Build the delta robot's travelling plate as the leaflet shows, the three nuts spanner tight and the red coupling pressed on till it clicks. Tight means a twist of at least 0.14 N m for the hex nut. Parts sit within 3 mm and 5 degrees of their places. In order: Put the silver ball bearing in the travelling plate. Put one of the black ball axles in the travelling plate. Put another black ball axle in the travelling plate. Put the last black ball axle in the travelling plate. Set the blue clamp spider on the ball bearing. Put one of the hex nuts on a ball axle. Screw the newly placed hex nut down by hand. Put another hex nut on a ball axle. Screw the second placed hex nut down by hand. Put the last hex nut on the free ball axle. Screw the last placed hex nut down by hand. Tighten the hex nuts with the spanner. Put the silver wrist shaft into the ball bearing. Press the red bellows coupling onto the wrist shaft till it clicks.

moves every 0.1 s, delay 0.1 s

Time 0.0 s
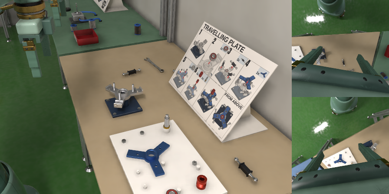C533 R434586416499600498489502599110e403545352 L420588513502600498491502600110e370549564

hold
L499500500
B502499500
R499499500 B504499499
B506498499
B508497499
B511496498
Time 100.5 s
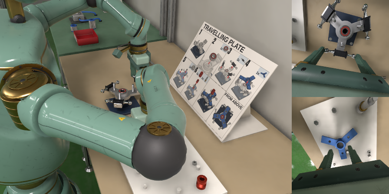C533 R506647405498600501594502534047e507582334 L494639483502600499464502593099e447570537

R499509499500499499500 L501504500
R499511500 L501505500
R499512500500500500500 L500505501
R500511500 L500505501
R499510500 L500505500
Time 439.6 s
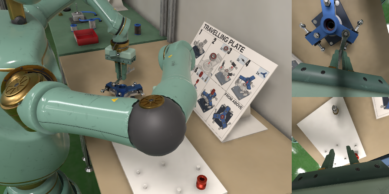C533 R520631406498600501599502513038e506570335 L476643498502600500409502542012e430566550

L501500498500504499500
L501500498500504499500
L501500498500504500500
L501500498500504500500
L501500498500504500500
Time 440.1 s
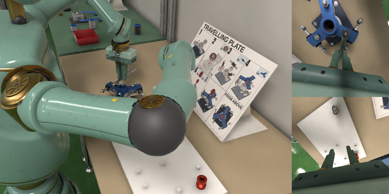C533 R520631406498600501599502513038e506570335 L477643498503600500412503548012e431566549

L501500498500504500500
L501500498500504500500
L501500498500504500500
L501500498500504500500
L501500499500503500500
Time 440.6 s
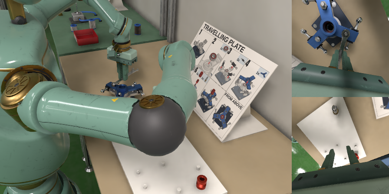C533 R520631406498600501599502513038e506570335 L478643497502600499416502554012e432567549

L501500499500503500500
L501500498500504500500
L501500498500504500500
L501500498500504500500
hold
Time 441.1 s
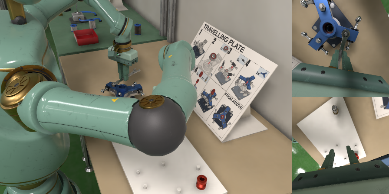C533 R520631406498600501599502513038e506570335 L479643496502600499419502559012e432568549

hold
hold
hold
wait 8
L500500499500502500500
L501500498500504500500
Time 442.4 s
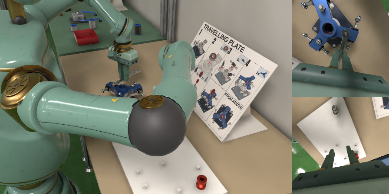C533 R520631406498600501599502513038e506570335 L479643496502600499420502560012e433568549

L502500498500506500500
L502500498500506500500
L501500498500505500500
L501500498500505500500
L501500498500505500500
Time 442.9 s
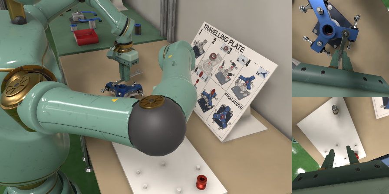C533 R520631405498600501599502513038e506570335 L480643495502600499426502567012e434568548

L501500498500505500500
L501500498500505500500
L501499498500505499500
L501499497500506499500
L501500497500506500500
